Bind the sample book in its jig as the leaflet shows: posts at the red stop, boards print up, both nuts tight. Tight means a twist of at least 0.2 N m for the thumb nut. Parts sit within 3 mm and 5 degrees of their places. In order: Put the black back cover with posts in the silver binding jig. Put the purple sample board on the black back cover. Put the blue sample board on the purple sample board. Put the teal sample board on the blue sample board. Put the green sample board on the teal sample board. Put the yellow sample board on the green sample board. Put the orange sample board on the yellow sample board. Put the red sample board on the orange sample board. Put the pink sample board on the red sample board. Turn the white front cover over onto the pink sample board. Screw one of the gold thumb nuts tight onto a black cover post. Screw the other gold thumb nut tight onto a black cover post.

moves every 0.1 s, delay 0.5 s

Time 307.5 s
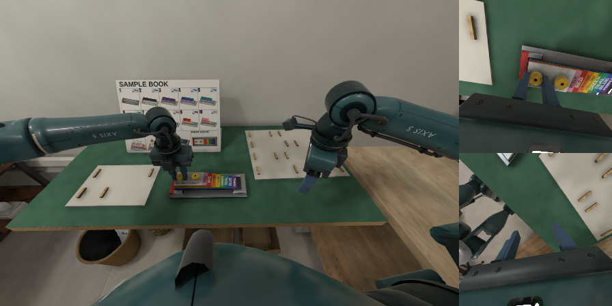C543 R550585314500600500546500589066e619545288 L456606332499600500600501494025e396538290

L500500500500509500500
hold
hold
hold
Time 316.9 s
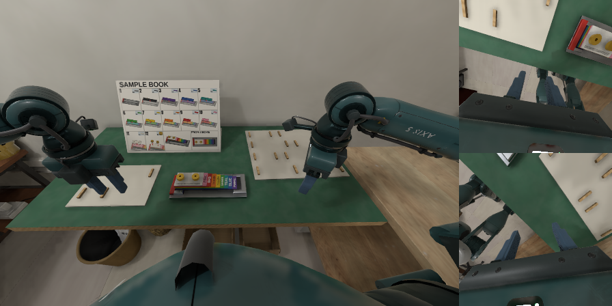C542 R549582315500600500547500588066e617542288 L424581309499600500600501504040e367529260

done
